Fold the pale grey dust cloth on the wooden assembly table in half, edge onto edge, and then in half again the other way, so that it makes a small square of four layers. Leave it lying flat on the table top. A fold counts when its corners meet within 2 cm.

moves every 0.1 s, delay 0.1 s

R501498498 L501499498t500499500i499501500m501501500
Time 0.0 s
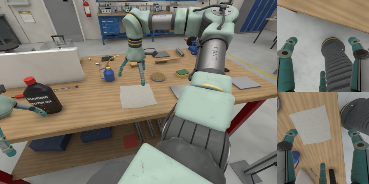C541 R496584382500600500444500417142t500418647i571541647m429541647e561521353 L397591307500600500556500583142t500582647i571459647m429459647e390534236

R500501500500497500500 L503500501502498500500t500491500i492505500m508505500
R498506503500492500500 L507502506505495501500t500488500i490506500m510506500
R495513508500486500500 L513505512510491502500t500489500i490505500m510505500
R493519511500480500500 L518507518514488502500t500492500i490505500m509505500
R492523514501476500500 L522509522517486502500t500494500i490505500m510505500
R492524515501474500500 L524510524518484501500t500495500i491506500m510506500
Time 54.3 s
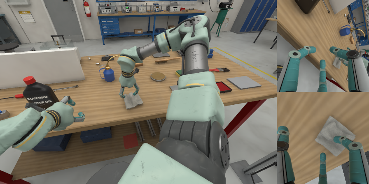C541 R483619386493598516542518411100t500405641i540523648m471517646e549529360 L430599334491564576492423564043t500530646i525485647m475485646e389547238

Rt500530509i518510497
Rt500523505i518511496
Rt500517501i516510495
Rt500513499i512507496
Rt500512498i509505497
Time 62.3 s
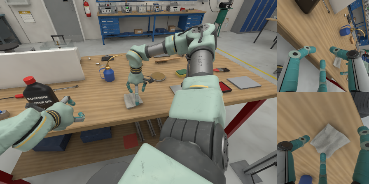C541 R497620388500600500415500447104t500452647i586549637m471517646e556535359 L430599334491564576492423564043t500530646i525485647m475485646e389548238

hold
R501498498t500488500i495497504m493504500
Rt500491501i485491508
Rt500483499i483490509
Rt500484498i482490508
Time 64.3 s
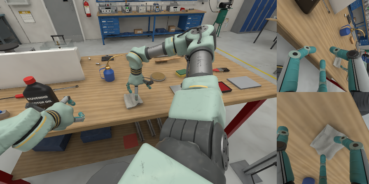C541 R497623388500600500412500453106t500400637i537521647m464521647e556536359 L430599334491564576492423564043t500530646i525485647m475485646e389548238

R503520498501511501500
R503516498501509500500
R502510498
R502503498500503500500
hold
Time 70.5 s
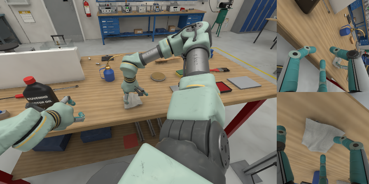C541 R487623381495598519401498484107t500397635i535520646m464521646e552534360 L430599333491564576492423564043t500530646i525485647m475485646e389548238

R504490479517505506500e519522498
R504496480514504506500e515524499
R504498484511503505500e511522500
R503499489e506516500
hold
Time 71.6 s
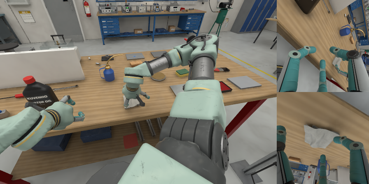C541 R489620374489591540401493490107t500398635i535520646m464521646e561543359 L430598334491564576492423564043t500530646i525485647m475485646e389547238

Rt500526511i493496502
Rt500518505i491495501
Rt500513502i490494500
Rt500513500i489494499
Rt500512499i488493498
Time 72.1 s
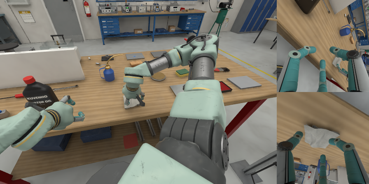C541 R489620374489591540401493490073t500433650i522513649m464521646e561543359 L430598334491564576492424564043t500530646i525485647m475485646e389547238

Rt500512499i489494498
Rt500513497
hold
hold
hold
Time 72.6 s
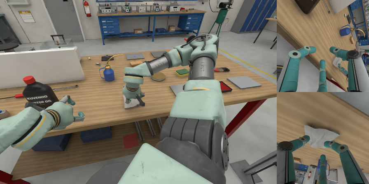C541 R489620374489591540401493490051t500453646i510506647m464521646e561543359 L430598334491564576492424564043t500530646i525485647m475485646e389547238

hold
R500504497e498508502
R500510497e498513503
R501515497e498518503
R502515498e499516502
R504513499e502511501
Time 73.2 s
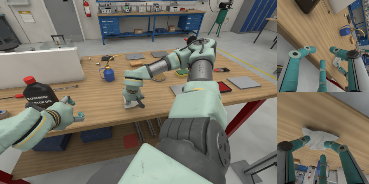C541 R488623374489591540401493490050t500453646i510506647m464521646e561547359 L430599334491564576492423564043t500530646i525485647m475485646e389547238

R506511500
R507508501
R508507501
R506505500
hold
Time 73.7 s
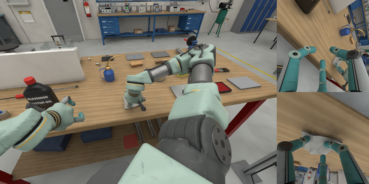C541 R490629375489591540401493490050t500453646i510506647m464521646e562551359 L430599334491564576492423564043t500530646i525485647m475485646e389548238

hold
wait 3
R501499499
R501500500
R501501500
R500501500
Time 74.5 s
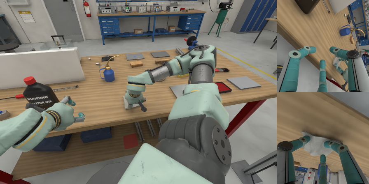C541 R491630375489591540401493490050t500453646i510506647m464521646e563552359 L430599334491564576492423564043t500530646i525485647m475485646e389548238

R500501500
R500501500i501500500
hold
hold
hold
R501494499
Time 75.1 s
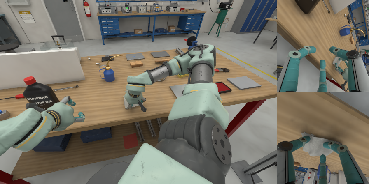C540 R491630375489591540401493490049t500453646i508505646m464521646e563552359 L430599334491564576492423564043t500530646i525485647m475485646e389548238

R501490499
R501485499
R501483498
R501483498
R501486498
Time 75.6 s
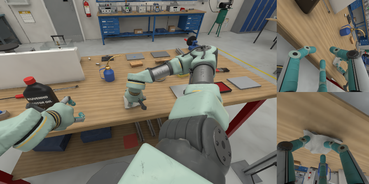C541 R491626375489591540401493490050t500453646i510506646m464521646e564553358 L430599334491564576492424564043t500530646i525485647m475485646e389548238

R500491499501500500500
hold
hold
hold
Rt500484500
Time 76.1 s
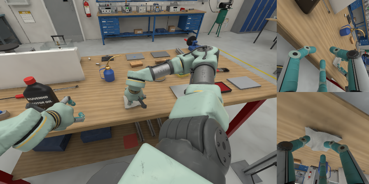C541 R491624375489591541401493490050t500453646i510506646m464521646e565553358 L430599334491564576492424564043t500530646i525485647m475485646e389548238

Rt500487501
Rt500489501
Rt500492501
Rt500492500
Rt500492500
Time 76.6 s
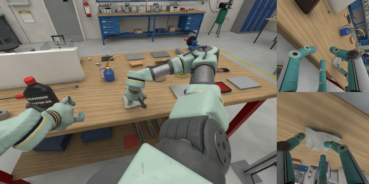C541 R491624375489591541401493490063t500435647i510506646m464521646e565553358 L430599334491564576492424564043t500530646i525485647m475485646e389548238

Rt500492500
Rt500493500
Rt500493499
Rt500493499
hold
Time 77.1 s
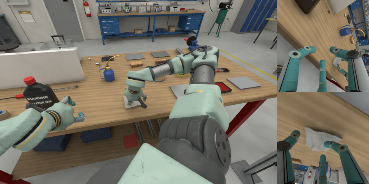C541 R491624375489591541401493490070t500424647i510506646m464521646e565553358 L430599334491564576492424564043t500530646i525485647m475485646e389548238

hold
hold
R501503499500500499500
R501508499501500498500
R500513499501500497500
R500514498501500497500e484492507
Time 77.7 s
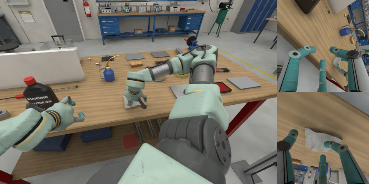C541 R491626375491591541401494490072t500420646i510506646m464521646e563551359 L430599334491564576492423564043t500530646i525485647m475485646e389548238

Re488495505
R500504498
hold
hold
hold
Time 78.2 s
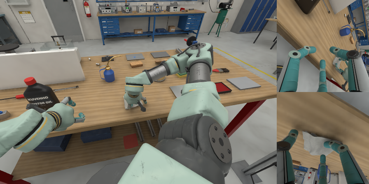C541 R491630375492591542401496490072t500420646i510506646m464521646e560551360 L430600334491564576492423564043t500530646i525485647m475485646e389548238

hold
R501499499
hold
R501500499
hold
R500500499
R500500500
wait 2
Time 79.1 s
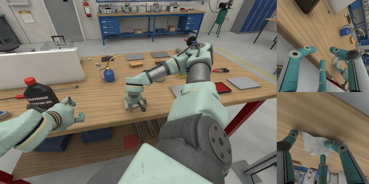C541 R491630375492591542401496490072t500420646i510506646m464521646e560551360 L430600334491564576492423564043t500530646i525485647m475485646e389548238

hold
Rt500509500
Rt500513502
Rt500514501
Rt500515500
Rt500513499
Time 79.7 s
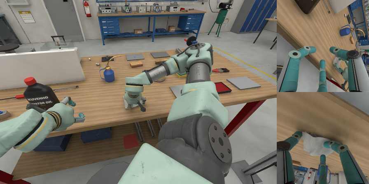C541 R491631376492591541401496490064t500432648i509505646m464521646e560551360 L430600334491564576492423564043t500530646i525485647m475485646e389548238

Rt500509499
hold
hold
hold
R501499499500500501500
R501500499499500503500
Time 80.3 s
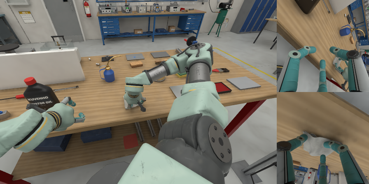C541 R491631376492591541401496490055t500445647i509505646m464521646e560551360 L430600334491564576492423564043t500530646i525485647m475485646e389548238

R501500499499500504500
R501500499499500504500
hold
hold
hold
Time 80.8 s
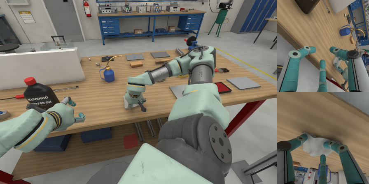C541 R491631376488591540401492490054t500446647i509505646m464521646e563553359 L430600334491564576492423564043t500530646i525485647m475485646e389548238

hold
Rt500511500
hold
hold
Rt500504500
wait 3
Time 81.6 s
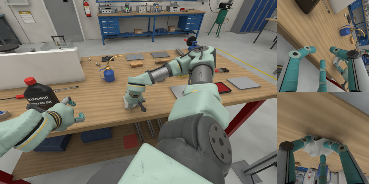C541 R491631376488591540401492490047t500456647i509505646m464521646e563553359 L430600334491564576492423564043t500530646i525485647m475485646e389549238

hold
hold
Rt500480500
hold
hold
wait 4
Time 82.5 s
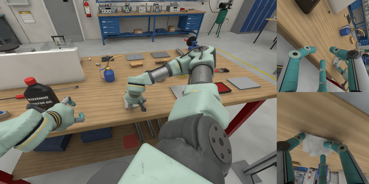C541 R491631376488591541401492490059t500439647i509505646m464521646e563553359 L430600334491564576492423564043t500530646i525485647m475485646e389548238

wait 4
R501496499498497498500
R501494499496493496500
R501490500493488493500
R501487500491485491500
R501484500490482490500
R501483500489481490500
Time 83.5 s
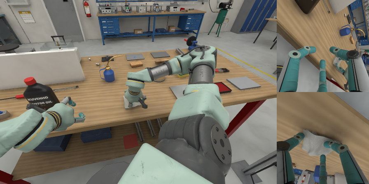C541 R491629376490594534402497480061t500437647i510506646m464521646e564553358 L430600334491564576492424564043t500530646i525485647m475485646e389548238

R502485500490483492500
R502490500493489495500
hold
R501497499
hold
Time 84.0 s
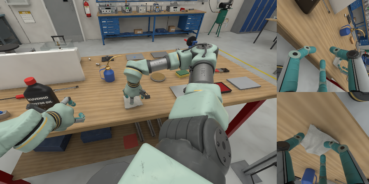C541 R491625376494598521408502462061t500437647i510506646m464521646e563551359 L430600334491564576492423564043t500530646i525485647m475485646e389548238

hold
R504497500497494498500
R507496501493488496500
R510496502490483494500
R511495502489482494500
R511496502488481494500
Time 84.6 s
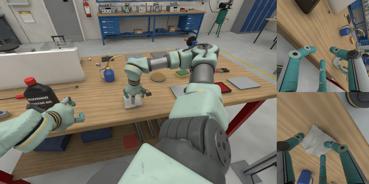C541 R493624376495599515412503453061t500437647i510506646m464521646e564551358 L430600334491564576492423564043t500530646i525485647m475485646e389548238

R510495502488482495500
R507496502491487497500
hold
R502498499
R502498498500499500500
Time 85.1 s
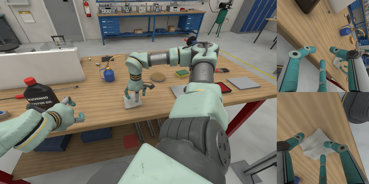C541 R496623377499600500424500435061t500437647i510506646m464521646e563549359 L430600334491564576492424564043t500530646i525485647m475485646e389548238

hold
hold
hold
hold
Rt500503500i508505500
Ri508504499
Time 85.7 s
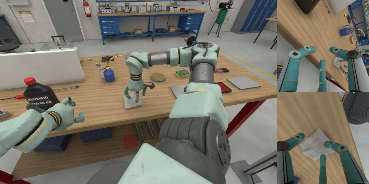C541 R496623377499600500425499434061t500437647i510506646m464521646e563550358 L430600334491564576492424564043t500530646i525485647m475485646e389548238

Rt500503500i515509504
Ri517510505
Ri518510504
Ri518510502
Ri518511501
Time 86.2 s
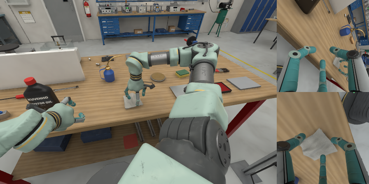C541 R496623377499600500425499434076t500440647i532518651m464521646e563550358 L430600334491564576492424564043t500530646i525485647m475485646e389548238

Ri518511500
Ri518511498
Ri519510496
Ri518510495
Ri518510493
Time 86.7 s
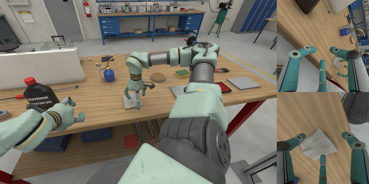C541 R496623377499600500425499434097t500440647i560534649m464521646e563550358 L430600334491564576492424564043t500530646i525485647m475485646e389548238

Ri518510492
Ri515509493
R500501498i510506494
R500506496i507504495
R500511495
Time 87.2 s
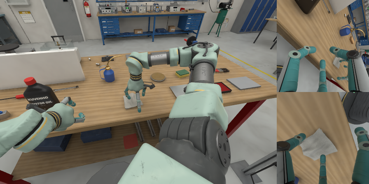C541 R496624377499600500425499434114t500440647i582547640m464521646e563550358 L430600334491564576492424564043t500530646i525485647m475485646e389548238

R500514493500500501500
R500514493
R499514493499500502500i501501500
R499512494
hold
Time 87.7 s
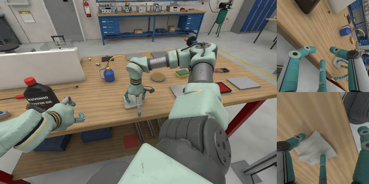C541 R496630375498600499425498434118t500440647i586550637m464521646e562550359 L430600334491564576492424564043t500530646i525485647m475485646e389548238

hold
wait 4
R501499499
R501500499
hold
R501500498
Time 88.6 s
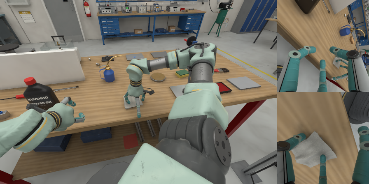C541 R496631375498600499425498434118t500440647i586550637m464521646e562550359 L430600334491564576492424564043t500530646i525485647m475485646e389548238

R501500498
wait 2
Rt500508500
Rt500521499
hold
Rt500516498
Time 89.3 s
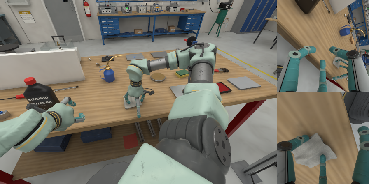C541 R495632375497600499425497434108t500454646i586550637m464521646e562550359 L430600334491564576492423564043t500530646i525485647m475485646e389548238

Rt500508499
Rt500502500
Rt500498501
Rt500496501
hold
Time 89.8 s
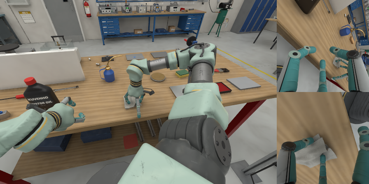C541 R495632375497600499425497434102t500463646i586550637m464521646e562550359 L430600334491564576492423564043t500530646i525485647m475485646e389548238

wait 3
R501500499500500501500
R502501499499500503500
hold
R502500499
hold
